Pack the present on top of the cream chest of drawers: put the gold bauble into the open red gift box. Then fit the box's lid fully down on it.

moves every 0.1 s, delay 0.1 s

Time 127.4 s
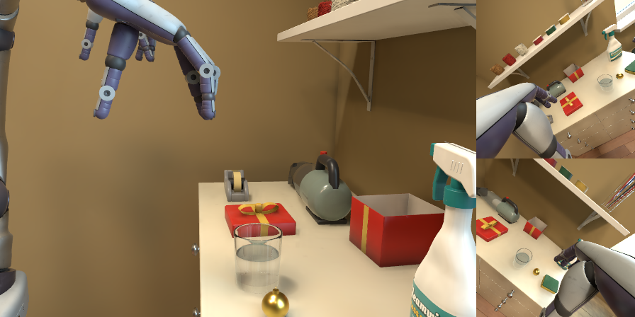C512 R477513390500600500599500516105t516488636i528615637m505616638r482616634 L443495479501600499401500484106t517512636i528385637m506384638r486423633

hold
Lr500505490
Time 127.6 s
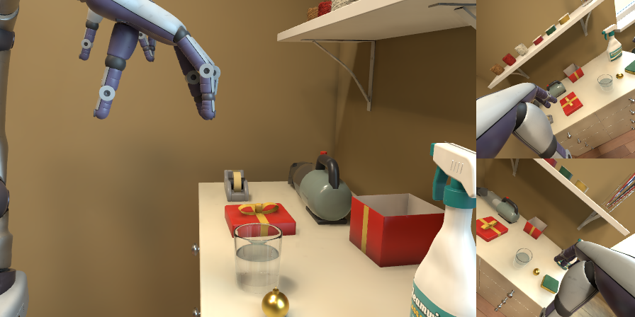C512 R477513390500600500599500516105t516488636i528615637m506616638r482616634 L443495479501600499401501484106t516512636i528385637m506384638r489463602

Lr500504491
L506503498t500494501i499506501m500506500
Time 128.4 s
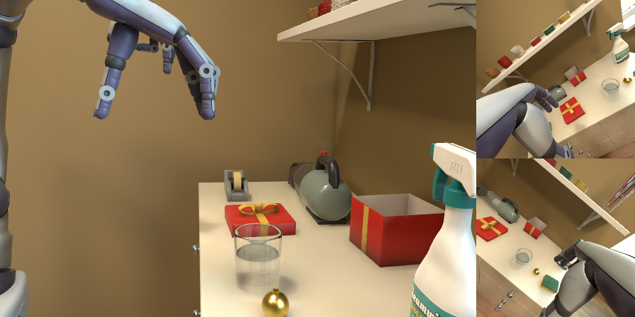C512 R477513390500600500599499516105t516488636i528615637m505616638r482616634 L458502475505600501402505482079t517496637i527401638m506401638r489470589

L545524487501498495500t500489500i499510500m500512500
L545523487501498495500t500490500i499510500m500505500
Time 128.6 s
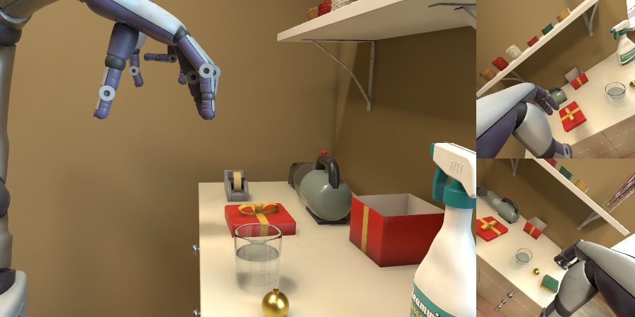C512 R477513390501600500599499516105t516488636i528615637m505616638r482616634 L468507472508600502402508480064t517489637i526408638m506408638r489470589

L546523486501498494500t500498500i500505500m500505500
L546524486502498494500t500498500i500505500m500503500
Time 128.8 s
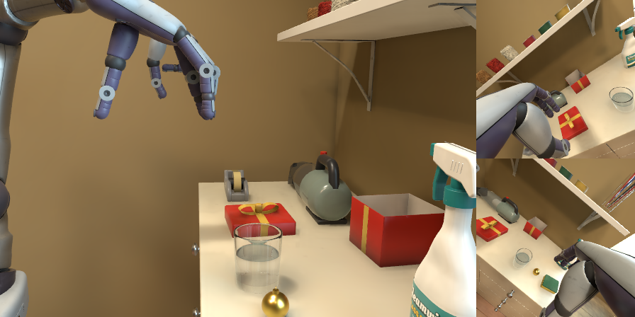C512 R477513390501600500599499516105t516488636i528615637m506616638r482616634 L477512469510599503403511479052t517482637i526414638m505415638r489470589

L545524486502499495500t500501500m500501500
L546524486501499495500t500494499i500505499m500503499r500500498
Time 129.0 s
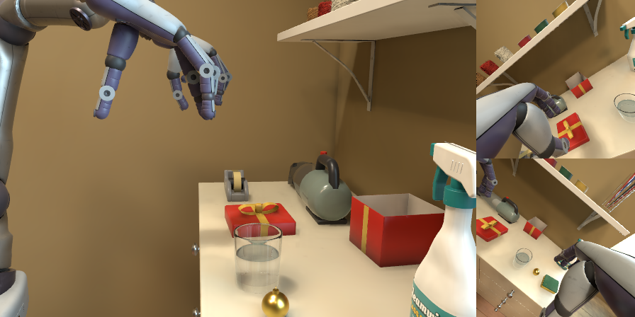C512 R477513390501600500599499516105t516488636i528615637m506616638r482616634 L487517466514599504404515478049t517482637i525416638m506416638r489470589

L545523487501498494500t500498500i500501500m500501500r500499500
L546523487501498494500t500496499i500502499m500503499r500500499
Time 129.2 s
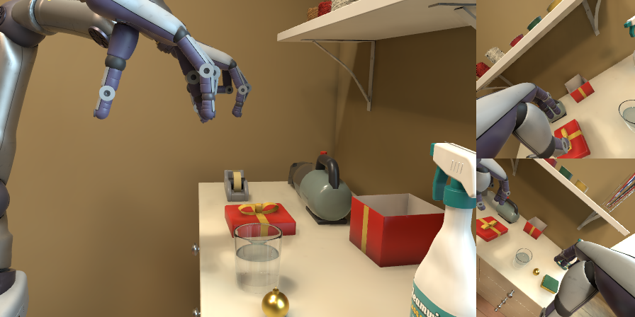C512 R477513390501600500599499516105t516488636i528615637m505616638r482616634 L497523463517598505404518477047t517481637i525419638m506417638r489470588

L546523486501498495500t500501500i500498500m500500501r500500501
L546523486501498495500
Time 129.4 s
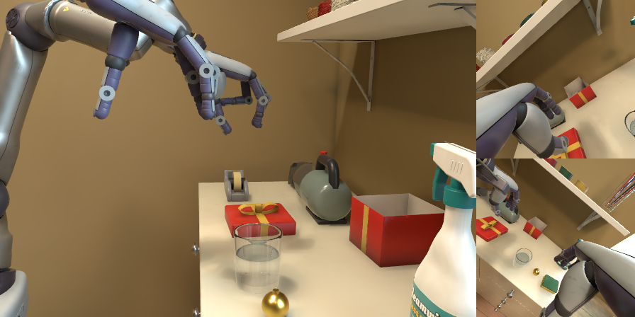C512 R477513390501600500599499516105t516488636i528615637m505616638r482616634 L507528460520598506405521476043t517478637i525420638m505418638r489469588

L545523487501498494500m500499500
L547524487501498494500
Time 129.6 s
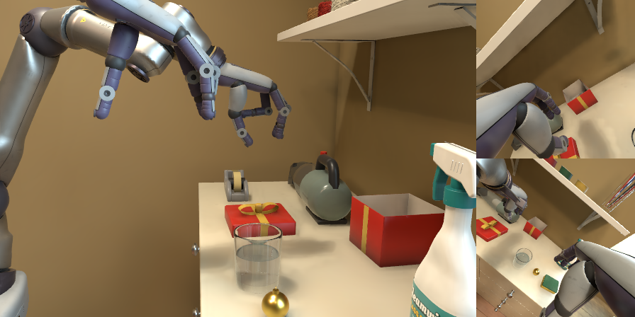C512 R477513390501600500599499516105t516488636i528615637m505616638r482616634 L517533456523597507406524475043t517478636i525419638m506418638r489470588

L546523486501498495500
L546523486501498495500
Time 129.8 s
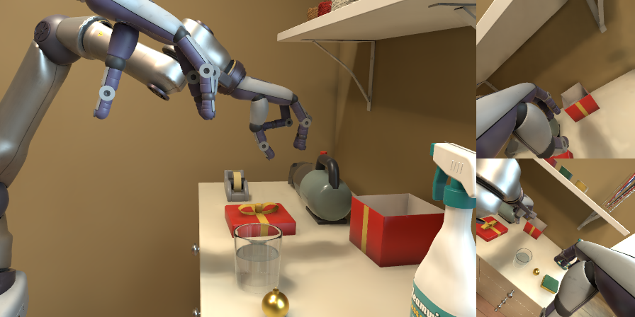C512 R477513390501600500599499516105t516488636i528615637m506616638r482616634 L527538454526596509408528473044t517479636i525418638m506418638r489470588

L547523486501498494500
L546523487502499494500
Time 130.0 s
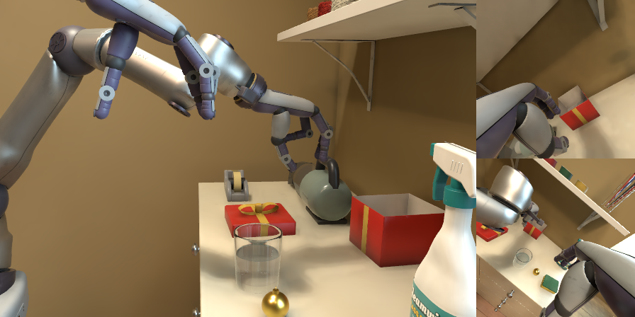C512 R477513390501600500599499516105t516488636i528615637m506616638r482616634 L537543450529595510409531472045t517479636i525418638m505418637r489470588

L546523486502499494500
L544522487501498495500
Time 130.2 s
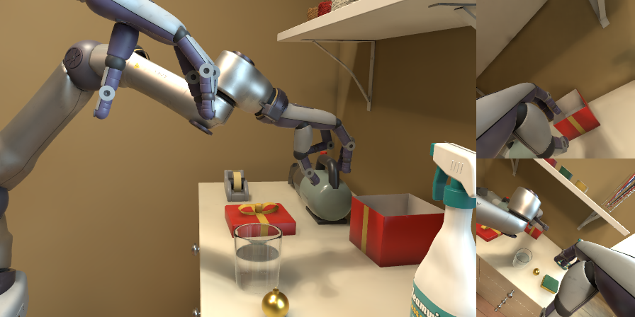C512 R477513390501600500599499516105t516488636i528615637m505616638r482616634 L547548447532594511410534472045t517479636i525418638m505418637r489470588

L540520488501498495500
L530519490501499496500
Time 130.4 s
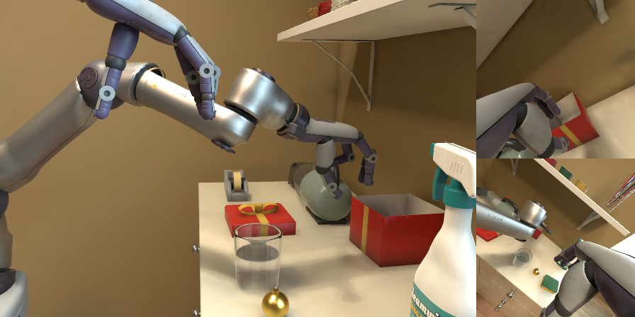C512 R477513390501600500599499516105t516488636i528615637m506616638r482616634 L557553444535593512412537471045t517479636i525418638m505418637r489470588

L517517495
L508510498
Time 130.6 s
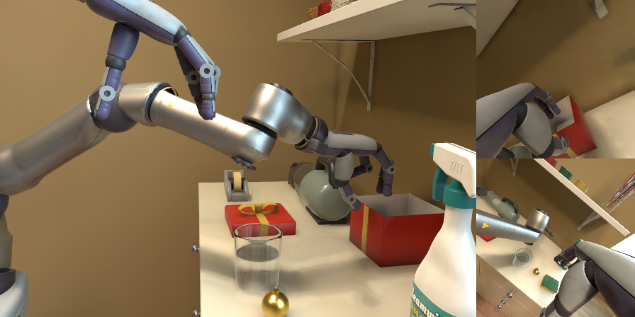C512 R477513390501600500599499516105t516488636i528615637m505616638r482616634 L563557442537592513413539470045t517479636i525418638m506418637r489470588

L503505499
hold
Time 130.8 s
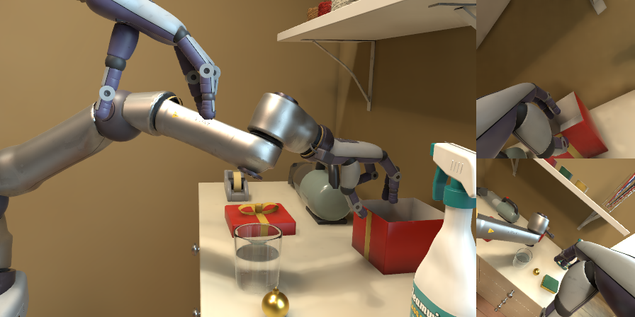C512 R477513390500600500599500516105t516488636i528615637m506616638r482616634 L565560442537592513413540470045t517479636i525418638m506418637r489470588

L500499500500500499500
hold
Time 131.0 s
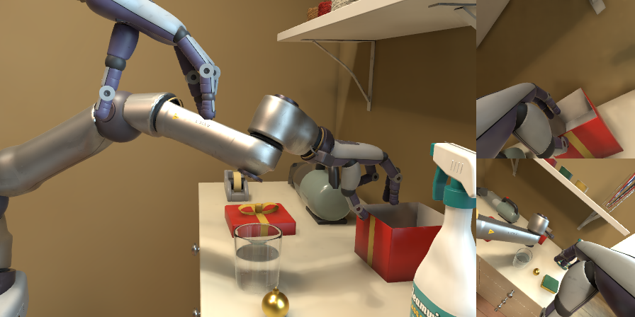C512 R477513390500600500599500516105t516488636i528615637m506616638r482616634 L565560442538592513413540470045t517479636i525418638m505418637r489470588

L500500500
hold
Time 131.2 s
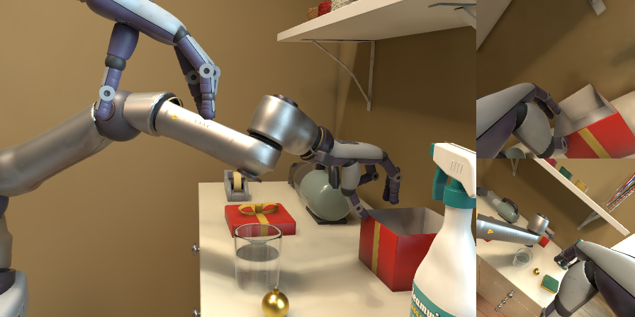C512 R477513390500600500599500516105t516488636i528615637m506616638r482616634 L565560442538591513414541470045t517479636i525418638m506418637r489470588

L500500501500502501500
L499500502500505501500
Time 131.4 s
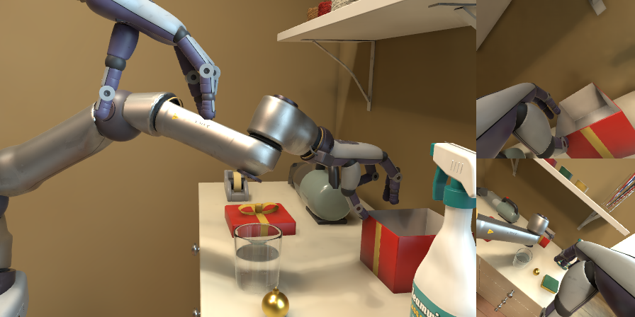C512 R477513390500600500599500516105t516488636i528615637m505616638r482616634 L565560442539591513414541470045t517479636i525418638m505418637r489470588

L497499503500509502500
L495499504500513503500
